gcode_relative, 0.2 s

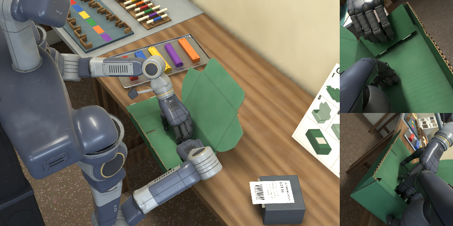R 390 -120 41, 25 13 -96, 9 98 15, 28, tips 15 27 123, 21 71 125, 4 70 124, -13 69 122, -28 71 109. L 428 36 17, 1 0 -100, -4 100 0, 59, tips 15 -9 124, 20 -81 125, 4 -83 125, -12 -85 122, -27 -87 109. Base. Camera -173 -942 1259, 37 61 -70, 84 -54 -3

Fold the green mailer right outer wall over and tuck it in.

T1 G91 G1 X-0.1 Y-3.4 Z-1.6 A-0.8 B0.6 C-0.1 S8.9
T1 M100 (thumb) -0.3 1.2 0.5
T1 M100 (index) -0.8 -3.5 -0.5
T1 M100 (middle) 0.0 -1.2 0.1
T1 M100 (ring) 0.0 -2.3 0.0
T1 M100 (little) 0.9 -1.6 0.0
T2 G91 G1 X0.0 Y0.0 Z0.0 A0.0 B0.0 C0.0 S58.3
